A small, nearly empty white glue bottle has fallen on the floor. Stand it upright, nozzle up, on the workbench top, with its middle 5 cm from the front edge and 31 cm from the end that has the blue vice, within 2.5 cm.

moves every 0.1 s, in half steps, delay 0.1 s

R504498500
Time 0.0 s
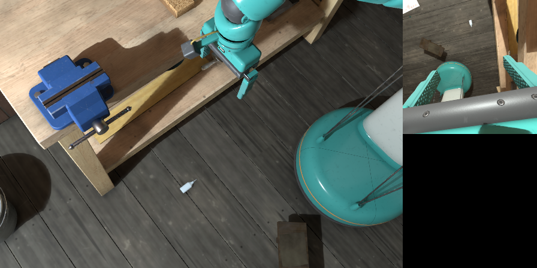C568 R524669349500600500437500577110e575612368

R504500500
R504504500e498508498
R504512502e498516500
R504520502e498522500
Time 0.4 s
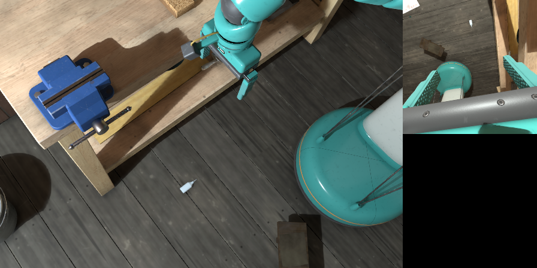C568 R524671349500600500437500577110e575613368

R502524500e498526498
R502530500e498534498
R504536500e500540498
R504542500e500546498
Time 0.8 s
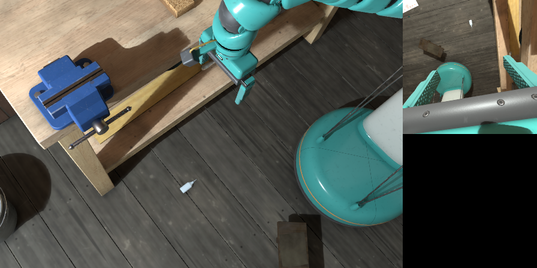C568 R524678349500600500437500577110e575620368

R504548500e500550498
R504554500e500554500
R504554500e500552500
R502542500e500544500
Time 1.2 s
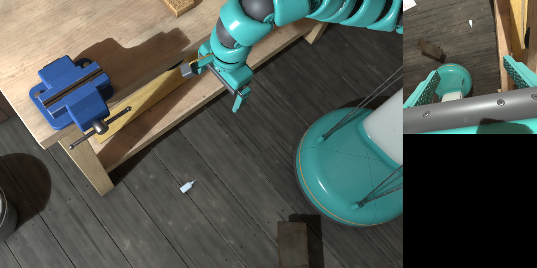C568 R524689349500600500437500577110e575631368

R502536500e498540498
R504538500e500542498
R504542500e500544500
R504538500e500542500
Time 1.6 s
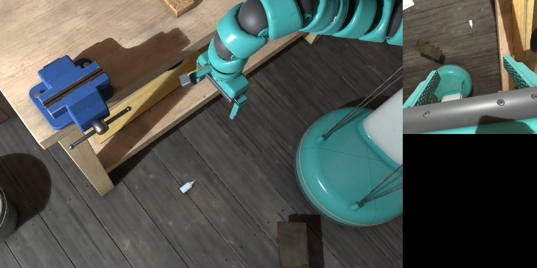C568 R524698349500600500437500577110e575640368

R502538500e498542498
R502538500e498542498
R502538500e500540498
R504538500e500540500
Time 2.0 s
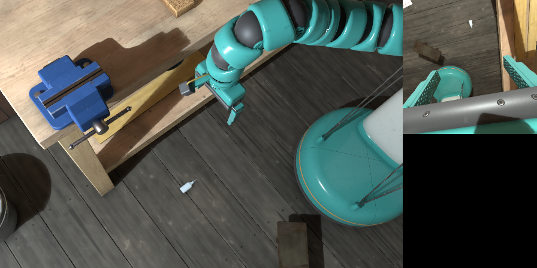C568 R524707349500600500437500577110e575648368

R504534500e500538500
R504534502e500538500
R502540500e500542498
R502538500e498542498
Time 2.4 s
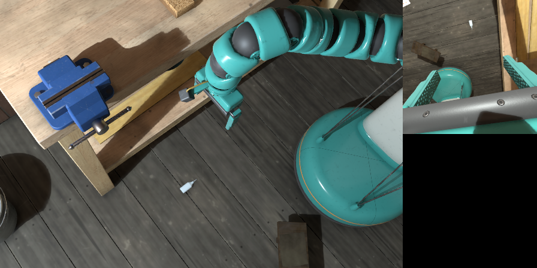C568 R524715349500600500437500577110e575656368

R502540500e500544498
R504540500e500544500
R504540500e500544498
R502542500e500544498
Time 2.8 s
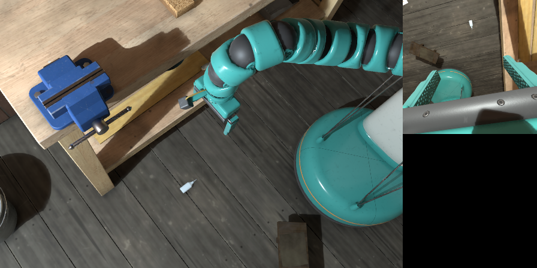C568 R524724349500600500437500577110e575665368

R502542500e500544498
R504542500e500546500
R504544500e500548500
R502546500e498548500
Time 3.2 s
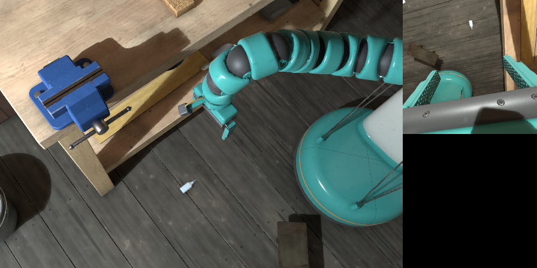C568 R524733349500600500437500577110e575675368

R502538500e498540498
R502532500e500536498
R504536500e500540498
R502540500e500544500
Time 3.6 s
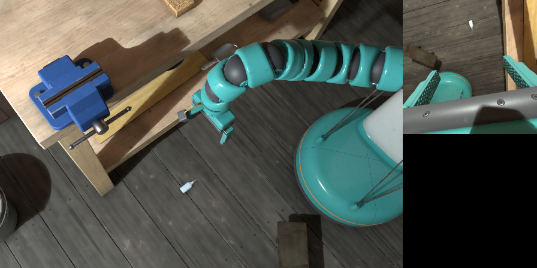C568 R524742349500600500437500577110e575683368

R502542500e498544500
R502536500e500540500
R502538500e500542500
R502540500e500544498
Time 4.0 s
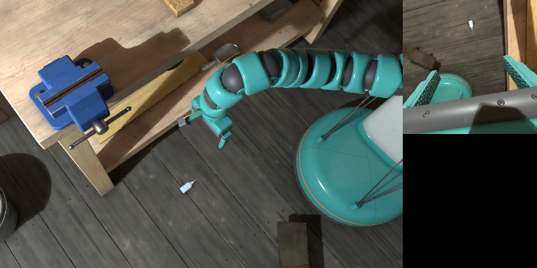C568 R524752349500600500437500577110e575692368

R502542500e500546498
R504544500e500546500
R504540500e500542500
R502536502e500538500
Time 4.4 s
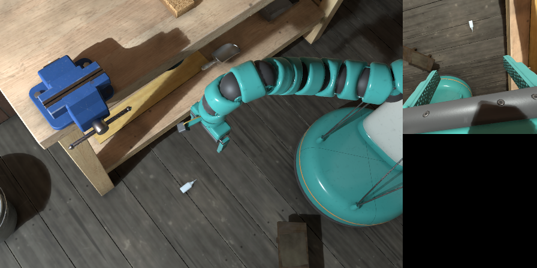C568 R524760349500600500437500577110e575701368

R502534500e500538498
R502534500e500540498
R502530500e498538498
R502522500e498530498
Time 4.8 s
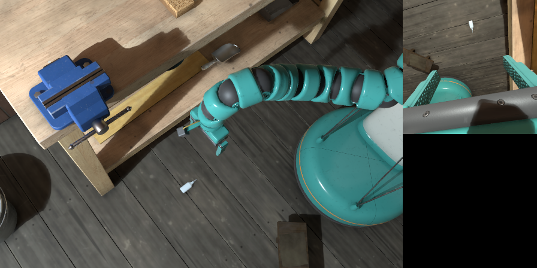C568 R524768349500600500437500577110e575709368

R502516500
hold
R502504500
hold
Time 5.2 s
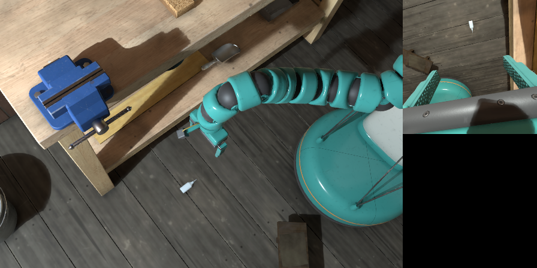C568 R524769349500600500437500577110e575711368

hold
hold
Re500504500
R502502500
R502508500e500512500
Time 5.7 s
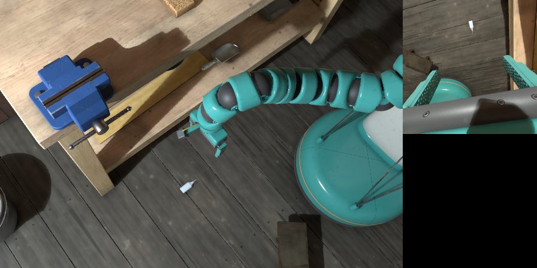C568 R524770349500600500437500577110e575712368

R502516500e500520500
R502524500e500528500
R502528500e500532500
R502534500e500538500
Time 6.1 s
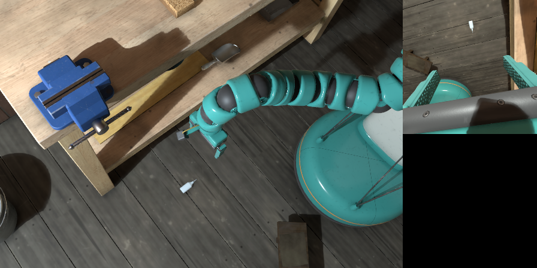C568 R524774349500600500437500577110e575717368

R502542500e500544500
R502548500e500546500
R502546500e502544500
R502540500e500542500
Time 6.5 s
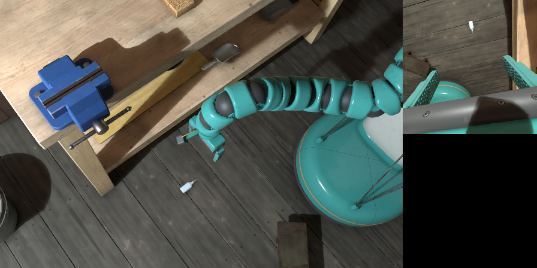C568 R524784349500600500437500577110e575726368

R502538500e500542500
R502538500e500542500
R502540500e500542498
R502540500e500542498
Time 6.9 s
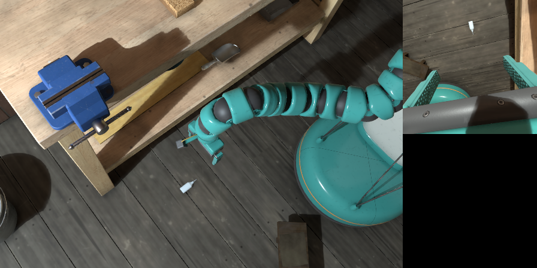C568 R524793349500600500437500577110e575735368

R502538500e500540500
R502532500e500536500
R502534500e500538500
R502538500e500540500
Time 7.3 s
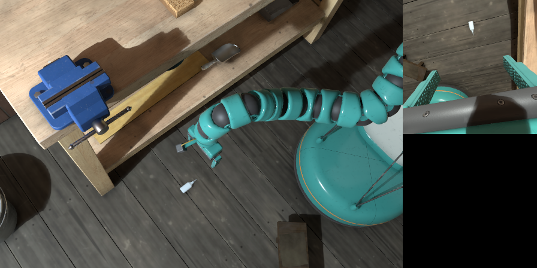C568 R524800349500600500437500577110e575743368

R502536500e500538500
R502530500e500534500
R502532500e500536498
R502536500e500540498
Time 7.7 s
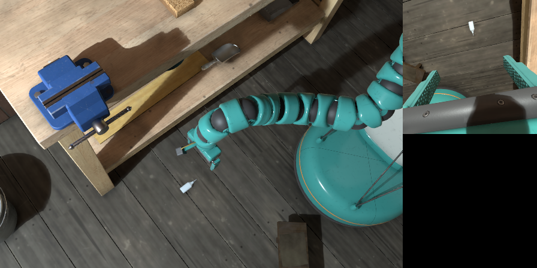C568 R524808349500600500437500577110e575751368

R502538500e500542500
R502538500e500542500
R502538502e500542500
R502542500e500546498
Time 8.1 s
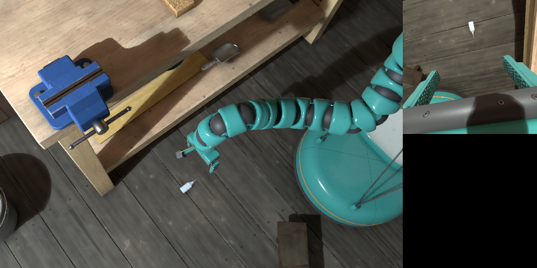C568 R524818349500600500437500577110e575759368

R500546500e500548498
R500548500e500548500
R502540500e500542500
R502536500e500540500
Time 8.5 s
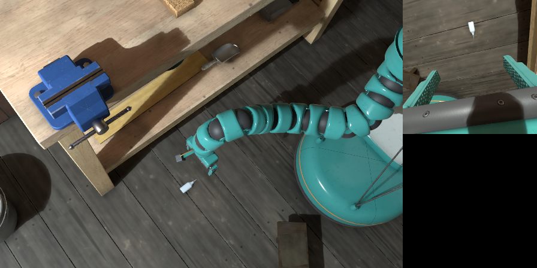C568 R524827349500600500437500577110e575769368

R502536500e500540500
R502536500e500540500
R502536500e500540500
R500536500e500540498
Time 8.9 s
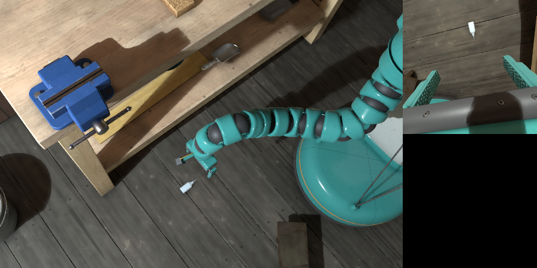C568 R524834349500600500437500577110e575777368

R500540500e500542498
R502538500e500542500
R502542500e500544500
R500540500e500542500
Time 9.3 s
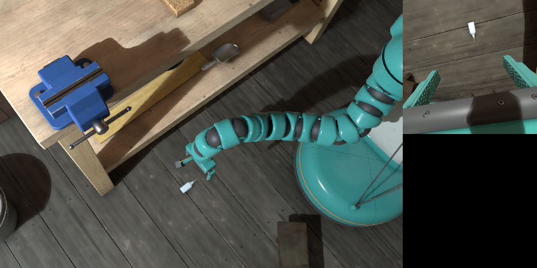C568 R524843349500600500437500577110e575786368

R502536500e500538500
R502532500e500536500
R502534500e500538500
R500536500e500540500
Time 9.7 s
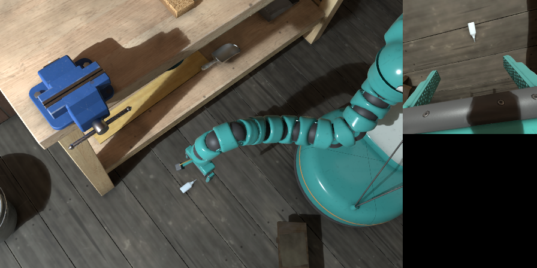C568 R524851349500600500437500577110e575794368

R500536500e500540500
R500538500e500540500
R502534500e500536500
R502530500e500534500
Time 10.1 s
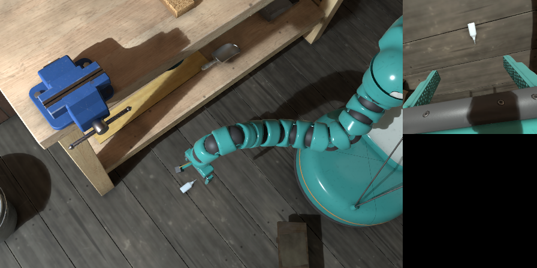C568 R524859349500600500437500577110e575802368

R502532500e500536500
R500534500e500538498
R500528500e500536498
R500522500e500530498
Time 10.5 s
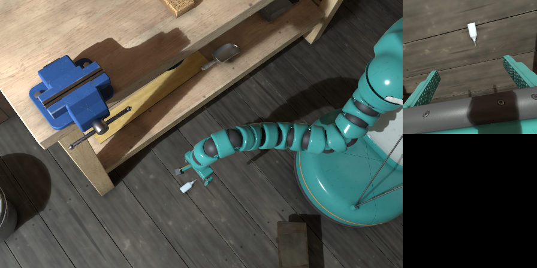C568 R524866349500600500437500577110e575809368

R502514500e500520500
R502508500
hold
hold
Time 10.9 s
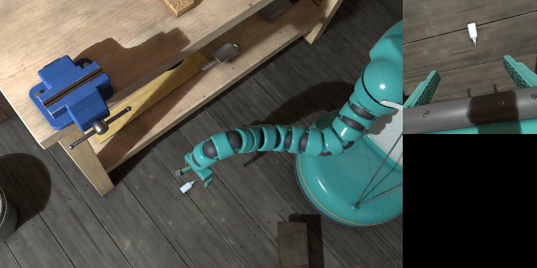C568 R524869349500600500437500577110e575811368

hold
R500506502500500502494
R500514502498500502487e499520518
R498528504496500504500e498534530
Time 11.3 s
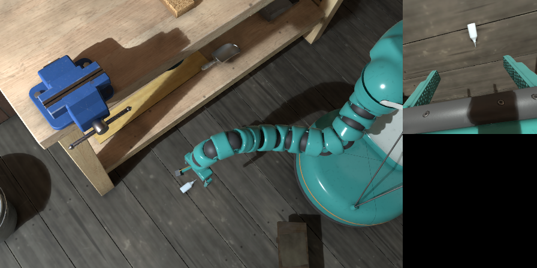C568 R524870349499600500437500577110e575813369

R498538504496500504481e498544534
R496550504494500506500e503554538
R496558504493500509493e507556536
R496566506491500511500
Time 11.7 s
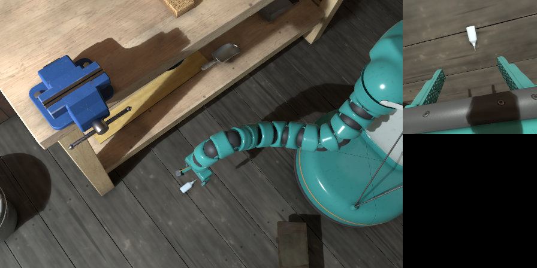C568 R524880350496600497437500577084e575823376

R494566504491500511494
R494568506491500511500
R492566505491500513493
R492562501491500515500
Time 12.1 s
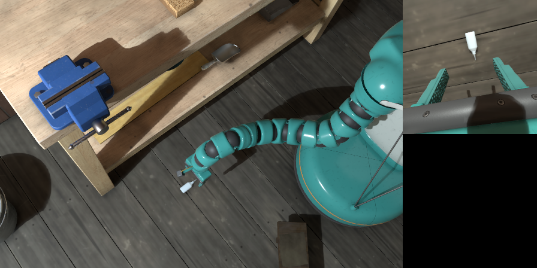C568 R523894351489599491437500577071e579834382

R492560501491500513494
R492554501491500513500
R490548499491500513496
R492540497491500513500
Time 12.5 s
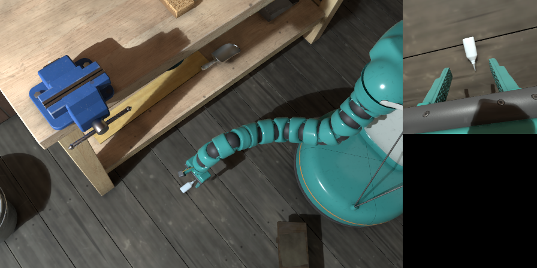C568 R521907351481597485437500577061e583842385

R492534497493500511500
R496528498495500508500
R494522498495500508500
R496514500
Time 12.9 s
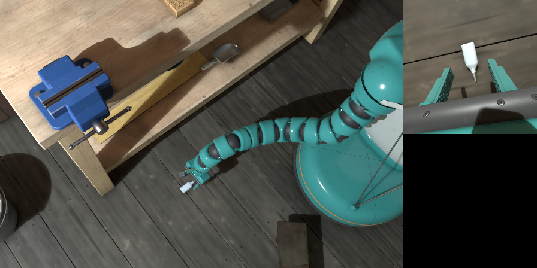C568 R519914350475595480437500577061e586847386

R498508500498500504500
hold
hold
hold
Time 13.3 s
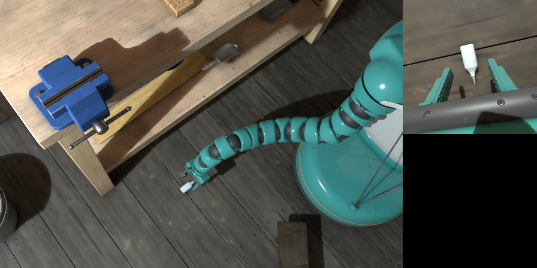C568 R519916350473594479437499577061e587848386

hold
hold
R500496498
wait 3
R498502500
R496508498498500500497
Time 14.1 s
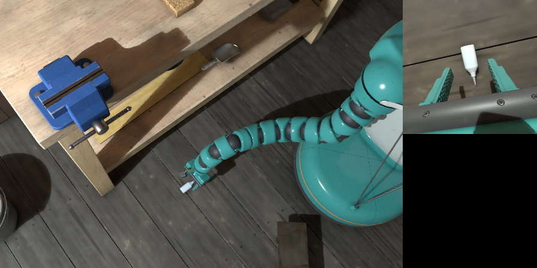C568 R519916350473594479437499577061e586848386

R496516494
R496522494
R493528492
R492530495
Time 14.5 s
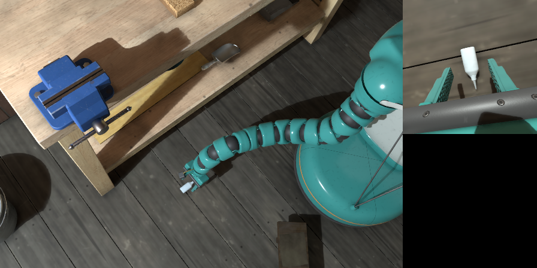C568 R518920349473594478436500577058e586850382

R492528495502502500497
R491522493
R496518494500500502497
R498512496
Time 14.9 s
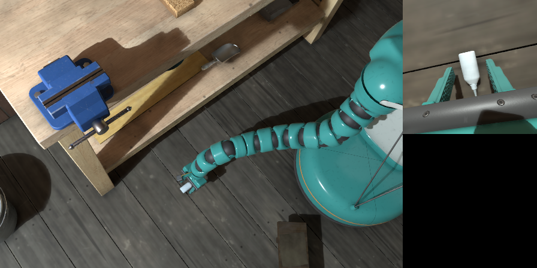C568 R516926348474594478437501578052e584851378

R498506500
hold
hold
R502498500502500500497
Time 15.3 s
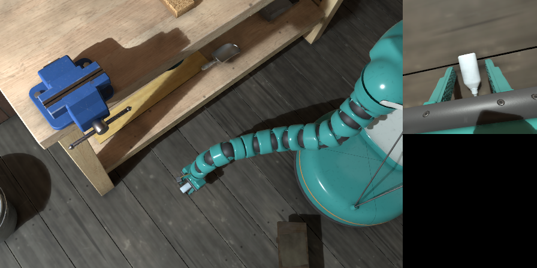C568 R516927347473594478437500577052e584852377

R500498500500500500496
R500498500500500500497
hold
R500498500500500500497
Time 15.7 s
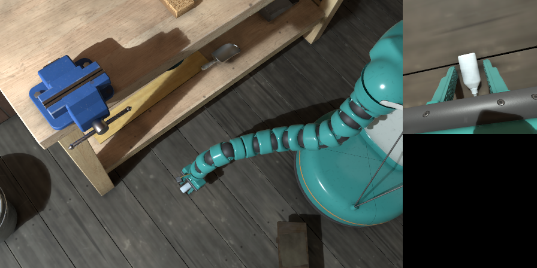C568 R516928347473594478437500577046e584851377

hold
R500496500500500500497
hold
R500498500500500500497
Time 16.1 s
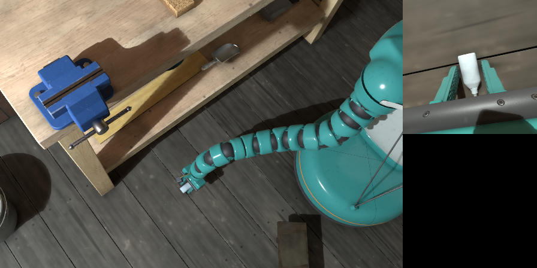C568 R516927347474594478437500577040e584851377

hold
R500498500500500502497
hold
R500498500500500500497
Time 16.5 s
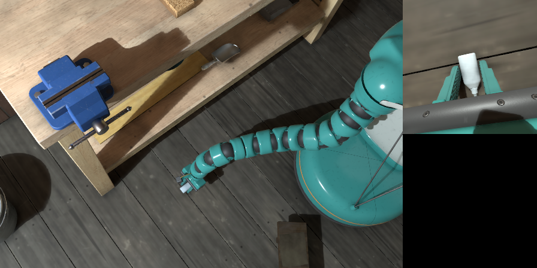C568 R516927347473594478437500577034e584852377

hold
R500498500500500500497
hold
R502498500500500500497
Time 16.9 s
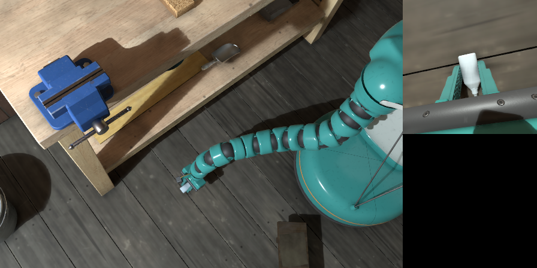C568 R516928347473594478437500577028e584851377

hold
hold
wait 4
Re502522506
hold
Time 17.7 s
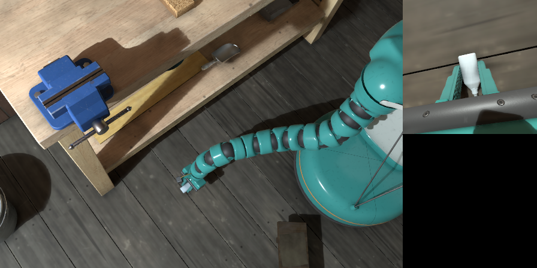C568 R516928348474594478437500577028e584853378

R498498502
Re502518498
R500498502
Re507522489
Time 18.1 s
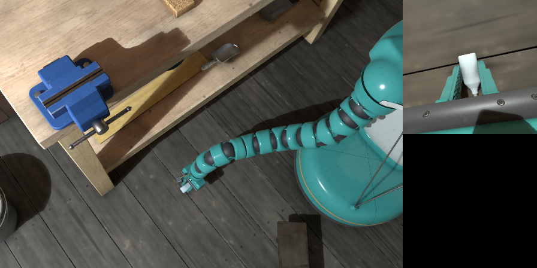C568 R516928348473594478437500577028e585856379

Re507518481
Re508522477
R500498498e510524475
Re512526469
Re514526465
Re515528461
Re515526457
Re517526451
Re516522447
Re518520443
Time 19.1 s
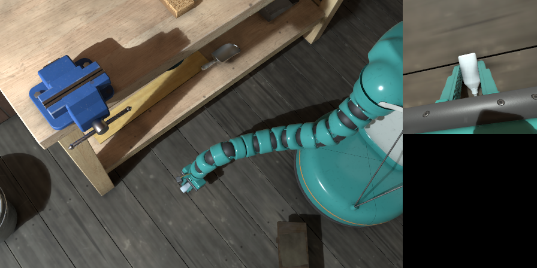C568 R516928348474594478437500577028e584855379

Re518516439
Re517512435
Re517508433
Re517502431
Re515496429
Re515490429
Re513484431
Re511476433
Re507468435
R500496500e508464437
R500494500
R500488500
R500484500
R500480500
R500476502
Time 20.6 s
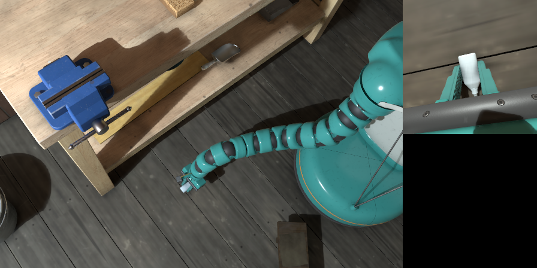C568 R516925348473594478437500577028e584855380

R502472502
R502468502
R500462500502498500500
R498460502504496502500
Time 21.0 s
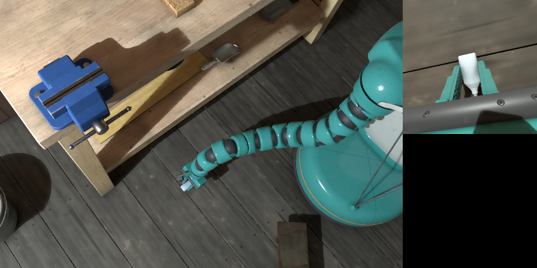C568 R516919348473594478437500577028e584853382

R500462504508494501500
R500462506512492501500e500502474
R498458504516488501500e507514431
R494452506518484503500e513504393
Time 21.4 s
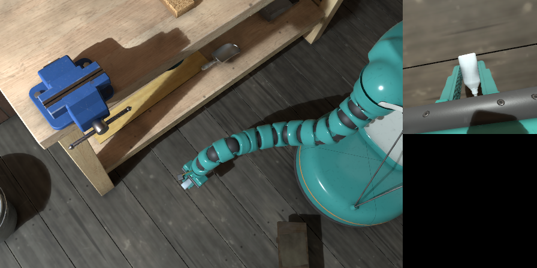C568 R517913349474595483433495574028e585852379

R491438509524480504500e515468365
R489416515530476504500e514416359
R485396519536472505500
R481372519541466509500e504380387
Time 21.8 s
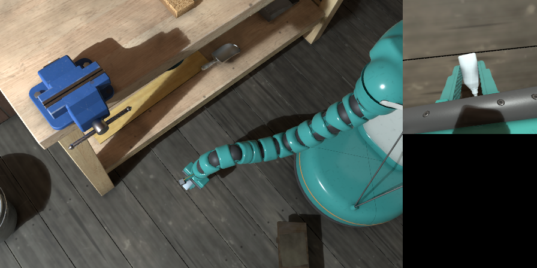C568 R518914349476597490427489567028e588852365

R479362521545462509500
R482368523545462509500
R487390521541468507500
R495432516532476502500
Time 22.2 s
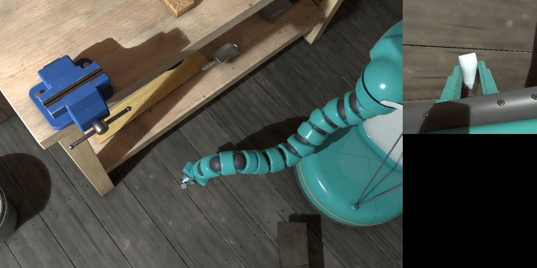C568 R516893351471595508415471545028e589836350

R497452510528480502500
R495448508528480502500
R497446508528480502500
R497444508528478502500
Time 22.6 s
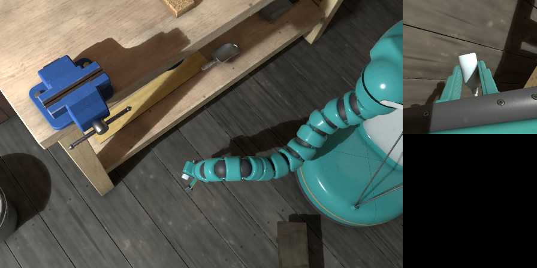C568 R515882354468592522411463525028e589833344

R496444506526478502500e510482469
R495440508526480502500
R495440508526480502500
R495438508526480504500
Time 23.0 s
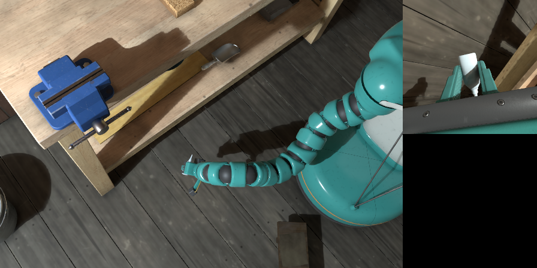C568 R514870355462586533409459503028e591830339

R493436509526478504500
R493436509526478502500
R493434509526480502500
R495434508526480502500
